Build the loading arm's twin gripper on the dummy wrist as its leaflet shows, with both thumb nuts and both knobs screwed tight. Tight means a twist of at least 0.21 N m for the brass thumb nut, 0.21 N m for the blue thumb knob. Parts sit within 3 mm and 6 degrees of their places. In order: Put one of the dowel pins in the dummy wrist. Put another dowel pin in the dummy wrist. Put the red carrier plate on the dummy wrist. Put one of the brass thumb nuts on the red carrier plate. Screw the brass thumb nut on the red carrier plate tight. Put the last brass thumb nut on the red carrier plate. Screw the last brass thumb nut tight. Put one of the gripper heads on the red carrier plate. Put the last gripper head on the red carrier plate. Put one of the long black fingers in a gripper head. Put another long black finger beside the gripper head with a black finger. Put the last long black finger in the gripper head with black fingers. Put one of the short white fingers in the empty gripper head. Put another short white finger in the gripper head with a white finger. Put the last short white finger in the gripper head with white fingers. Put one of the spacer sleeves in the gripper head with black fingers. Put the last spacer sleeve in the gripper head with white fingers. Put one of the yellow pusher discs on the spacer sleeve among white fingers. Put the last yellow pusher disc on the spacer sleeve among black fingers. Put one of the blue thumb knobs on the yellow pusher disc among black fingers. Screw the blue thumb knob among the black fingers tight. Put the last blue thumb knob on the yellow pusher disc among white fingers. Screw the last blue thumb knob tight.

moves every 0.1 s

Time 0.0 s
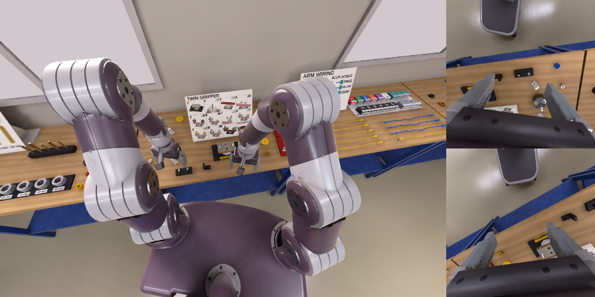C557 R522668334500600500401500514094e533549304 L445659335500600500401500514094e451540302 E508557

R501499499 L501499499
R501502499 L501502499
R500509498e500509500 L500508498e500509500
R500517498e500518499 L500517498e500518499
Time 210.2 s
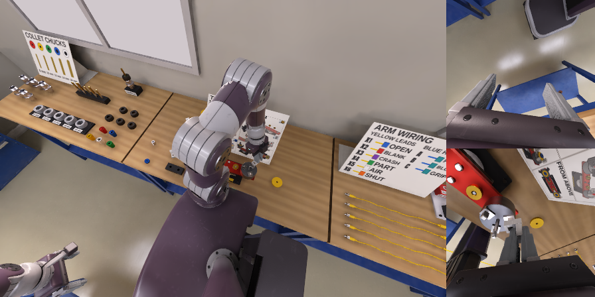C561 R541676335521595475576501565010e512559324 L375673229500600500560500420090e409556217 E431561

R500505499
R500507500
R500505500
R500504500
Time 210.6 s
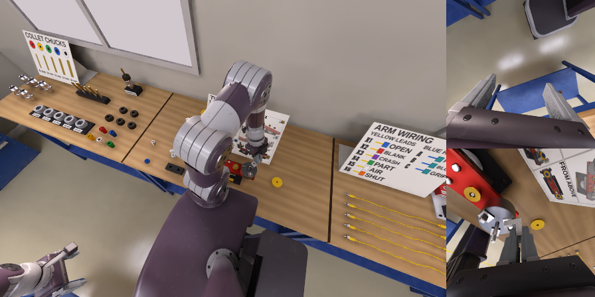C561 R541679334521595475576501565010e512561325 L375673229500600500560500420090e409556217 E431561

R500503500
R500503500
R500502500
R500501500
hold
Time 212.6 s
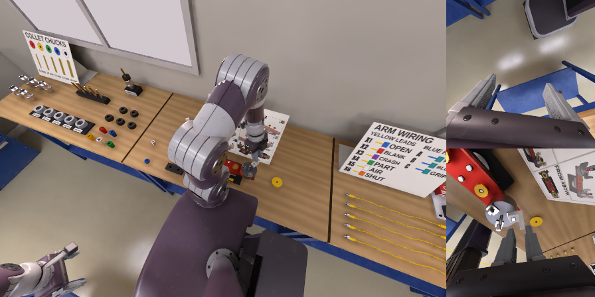C561 R538669335521595477574500567026e508554320 L375673229500600500560500420090e409556217 E431561

R457478510500489506500
R445483513500485507500e474481498 Le501500500
R440489514500483507500
R438495515500483508500
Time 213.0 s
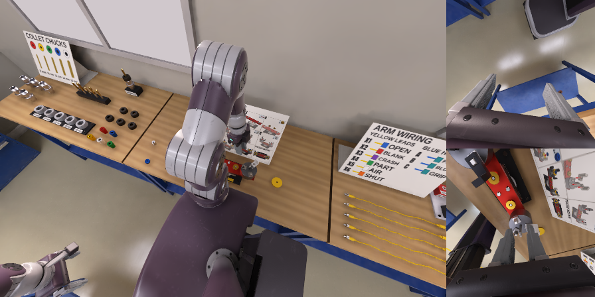C561 R517662341518596481558505581026e496547318 L375674229500600500560500420090e409557217 E431561

R437499515501483508500
R437500515501483508500
R436501515502483508500
R437507514502483508500
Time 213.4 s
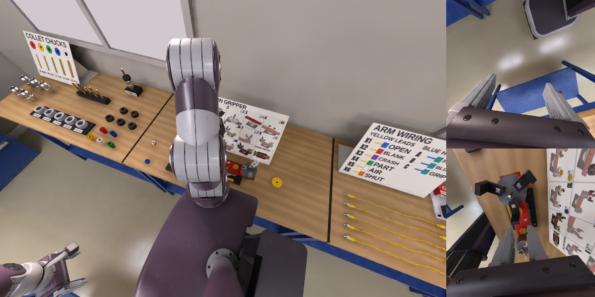C561 R490662348514598486535508593026e485546320 L375674229500600500560500420090e409557217 E431561

R437514514502482508500
R436523515502482508500
R436531516502483507500
R435540516503482507500
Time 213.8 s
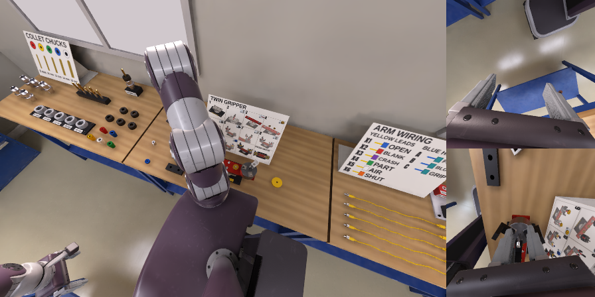C561 R462671354509599491508508599026e471554328 L375674229500600500560500420090e409557217 E431561

R436545515503482507500
R438547514504482507500
R441546513504483506500
R451540510504486505500
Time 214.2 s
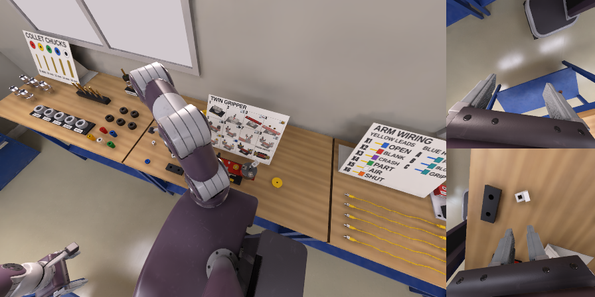C561 R436691361504600497482504598026e454572336 L375674229500600500560500420090e410557217 E431561

R463534507503489504500
R479522504502494503500
R491513501
R498506499501499502500
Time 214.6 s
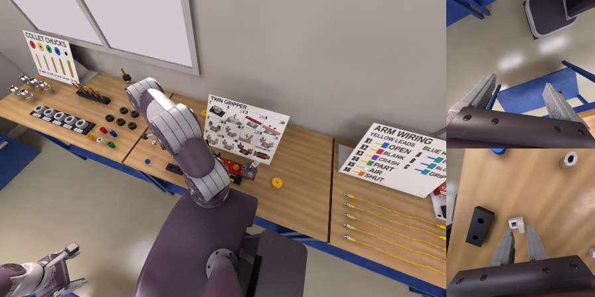C561 R426702363501600499472501596026e446583338 L376674229500600500560500420090e410557217 E431561

hold
R500500499
hold
hold
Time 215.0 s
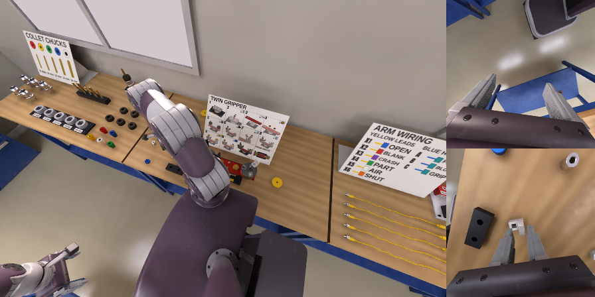C561 R425703363500600500471500596026e446583339 L375674229500600500560500420090e410557217 E431561

R501502500
R501506500
R501513500500501500500
R501517500
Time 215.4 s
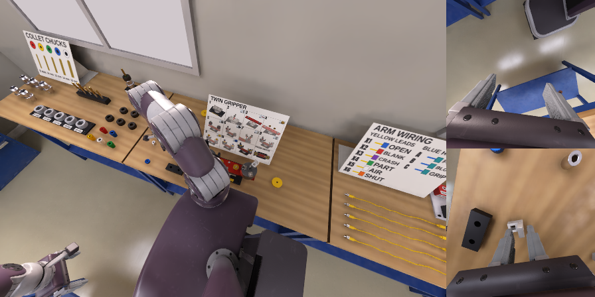C561 R425706363500600500472500596026e446586340 L375674229500600500560500420090e409557217 E431561

R501514499
R500508499
R500503499
hold
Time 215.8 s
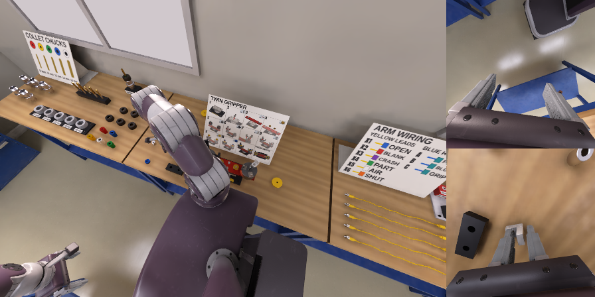C561 R425711363500600500472500596026e445590340 L376674229500600500560500420090e410557217 E431561

hold
R501499499500500500474
hold
hold
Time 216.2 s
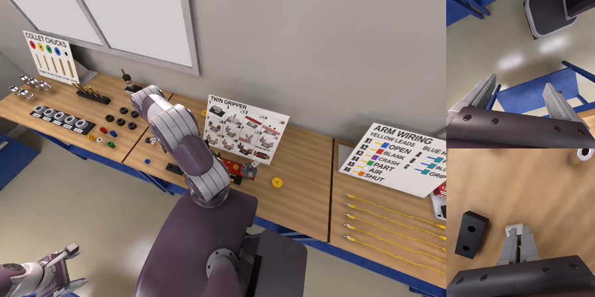C561 R425711363500600500472500596010e445590340 L376674229500600500560500420090e410557217 E431561

hold
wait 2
R500493500
R500485500
R501473499
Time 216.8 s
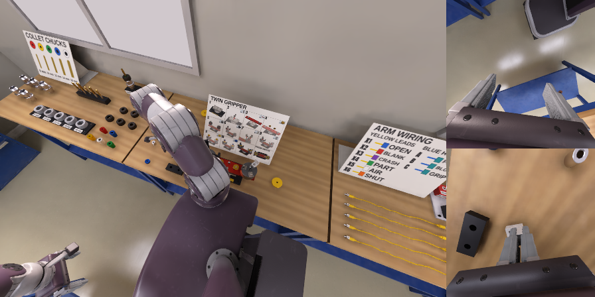C561 R425708363500600500472500596010e445588340 L376674229500600500560500420090e410557217 E431561

R502461498
R506452497500498500500
R512446495500496500500
R526446490499493499500
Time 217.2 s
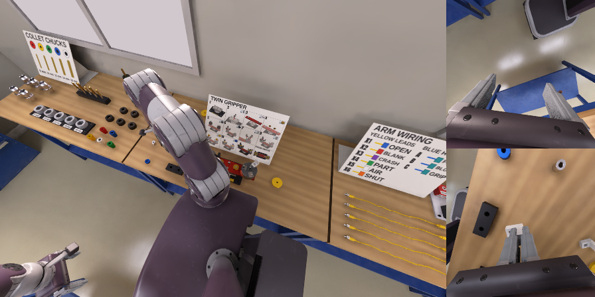C561 R427689362499600501469499595010e451571335 L376674229500600500560500420090e410557217 E431561

R540446485499490499500
R552449481499486499500
R559454479499484499500
R561465479499483498500
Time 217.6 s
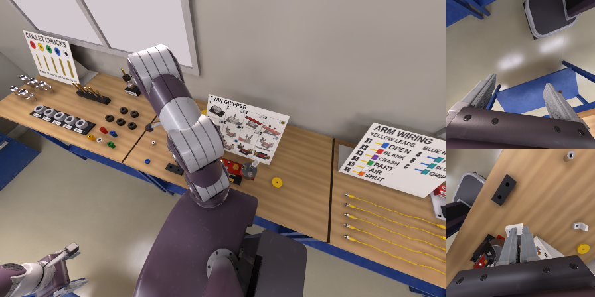C561 R448667356498600501451498587010e468551323 L375674229500600500560500420090e409557217 E431561

R562477479499483498500
R563489480500483498500
R562497480500483498500
R562500479499483498500
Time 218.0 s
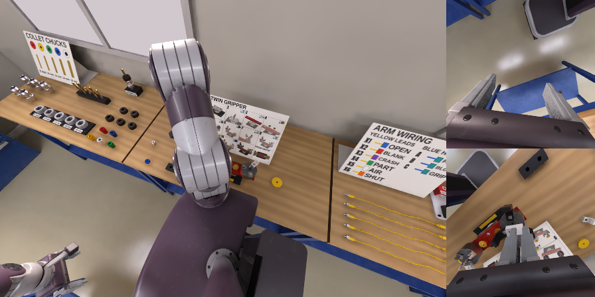C561 R474661348498600501431498572010e483544313 L375674229500600500560500420090e409557217 E431561

R562502478499484498500
R562506478500483498500
R561511478500483498500
R559518479500484498500
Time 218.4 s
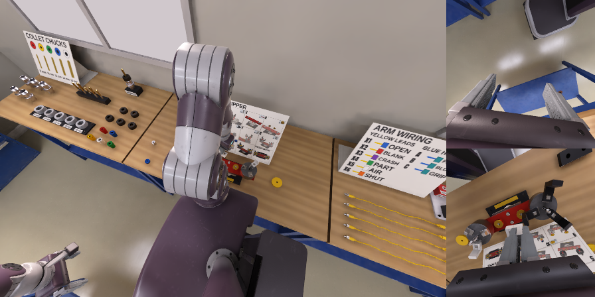C561 R500664339497600501415497552010e493544310 L375674229500600500560500420090e409557218 E431561

R555522480499485497500
R546522484499487497500
R532519488499491498500
R518514493
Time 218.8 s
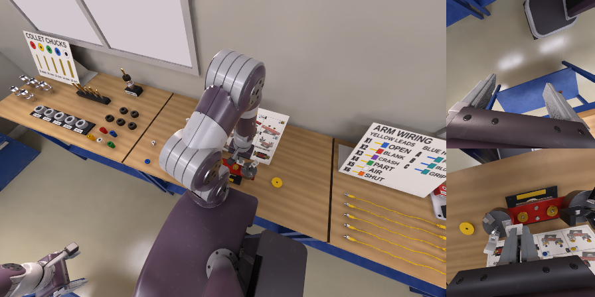C561 R518673332499600500407499536010e506550314 L375674229500600500560500420090e409557217 E431561

R507508496500498499500
R502503499
R500501499
hold
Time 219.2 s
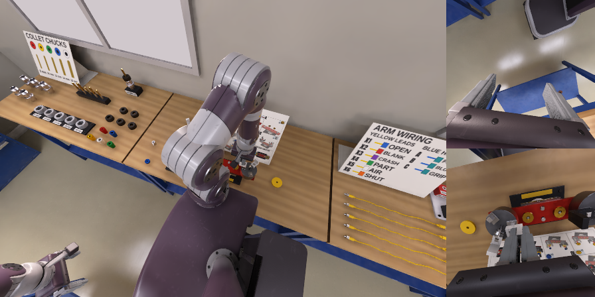C561 R520676332500600500406500534010e508552315 L375674229500600500560500420090e409557217 E431561

hold
hold
R500502499
R499504498500501500500
R499504498e503502504
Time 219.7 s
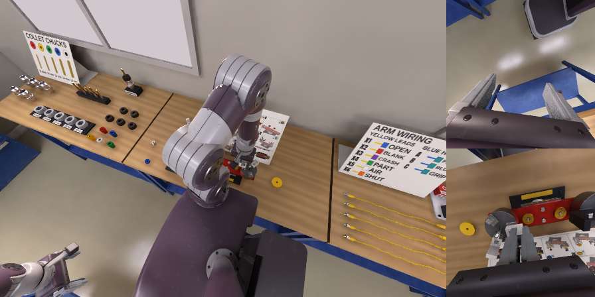C561 R520677331499600500406499535010e508552316 L375674229500600500560500420090e409557217 E431561

R500503499e503502505
R500503500e503502504
R500503499
R500504499
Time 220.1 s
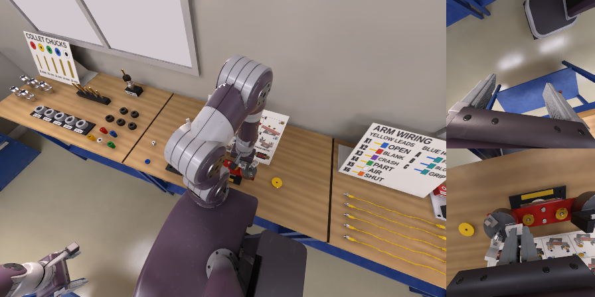C561 R520679331500600500406500535010e510554317 L375674229500600500560500420090e409557217 E431561

R500504499500500500500
R500505499
R500505499
R500504499
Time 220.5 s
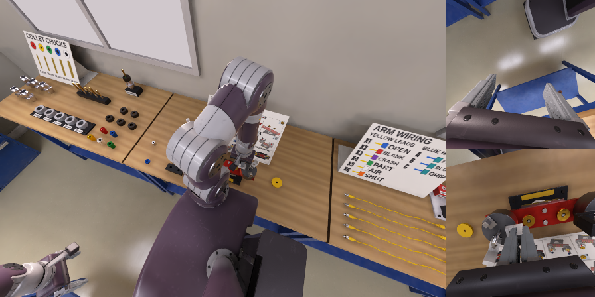C561 R520681331500600500406500535010e511556319 L375674229500600500560500420090e409557217 E431561

R500503499
R500502499
R500502499
hold
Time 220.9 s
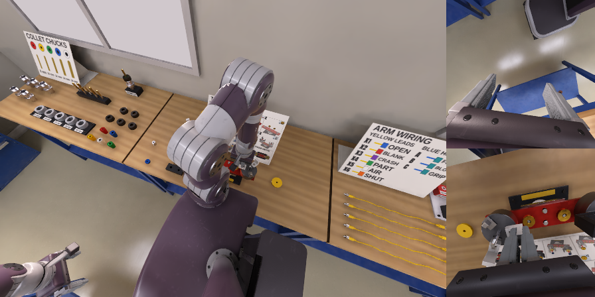C561 R520682332500600500406500535010e511556320 L375674229500600500560500420090e409557218 E431561

hold
R500502499500500500514
R500501499500500500508
hold
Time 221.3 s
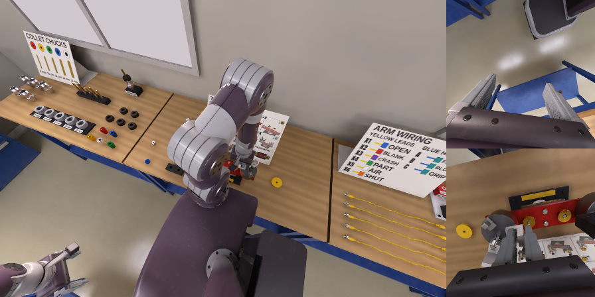C561 R520682331500600500406500535018e511557320 L375674229500600500560500420090e409557217 E431561

hold
hold
hold
hold
R500493499
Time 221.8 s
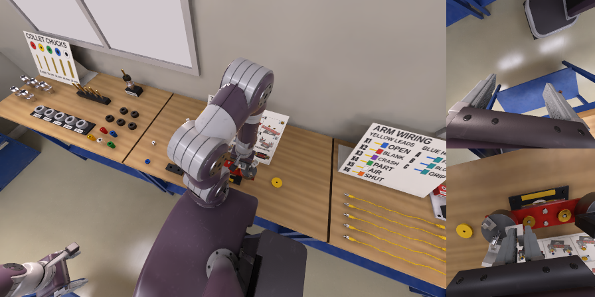C561 R520682331500600500406500535018e511557320 L375674229500600500560500420090e409557217 E431561

R500485499
R499475501
R496469504500499500520
R487472513500496500500
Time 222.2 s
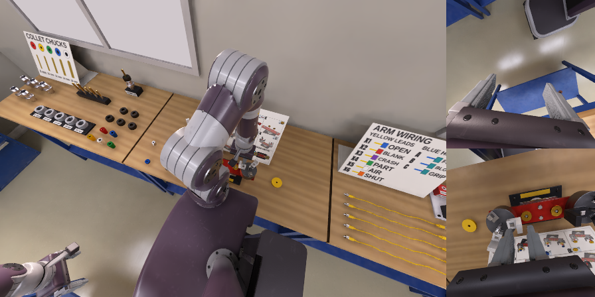C561 R519671333500600501406500534038e506549314 L375674229500600500560500420090e409557218 E431561

R477480524500493501500
R468490536499491501500
R461496545500489501500
R458499548500487501500
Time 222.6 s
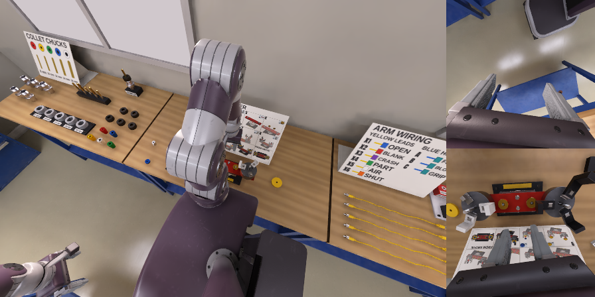C561 R504667349501600499402501520038e497547318 L375674229500600500560500420090e409557217 E431561

R457500548501487501500
R455500548501487502500
R455500547501487502500
R456501547501487502500
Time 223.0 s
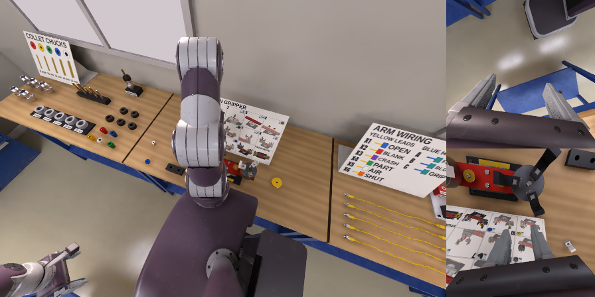C561 R486667369501600499400501500038e488551330 L375674229500600500560500420090e409557217 E431561

R457505547501488501500
R456513548501488501500
R456522548501487501500
R456533547501487501500
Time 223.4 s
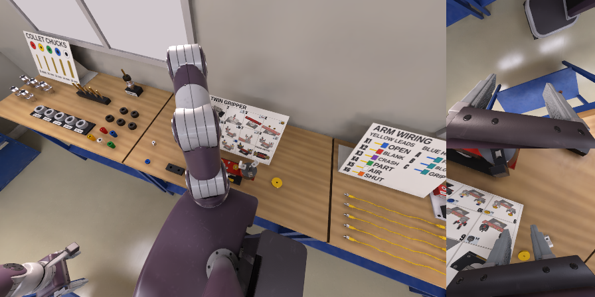C561 R467674390501600499402501482038e478562344 L375674229500600500560500420090e409557217 E431561

R457541547501487502500
R457545546501487502500
R459546544502488501500
R465542538502489501500
